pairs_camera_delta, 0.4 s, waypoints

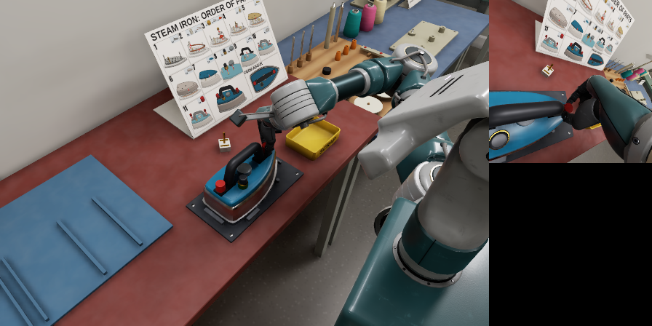R 52 -44 872, 0 68 73, -24 -71 66, 7, tips 16 30 124, 15 60 126, 7 45 62, -10 43 56, -22 42 50. Base. Camera 707, 0 -69 -72

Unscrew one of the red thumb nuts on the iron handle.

position x=+0 y=+0 z=-1 rotation rx=+0.0 ry=-19.0 rz=-20.3 grip=-7 thumb thumb_x=+0 thumb_y=+7 thumb_z=-2 index index_x=+2 index_y=-9 index_z=-3 middle middle_x=+0 middle_y=+0 middle_z=+0 ring ring_x=+0 ring_y=+0 ring_z=+0 little little_x=+0 little_y=+0 little_z=+0 | base forward=+0 left=+0 turn_left=+0.0
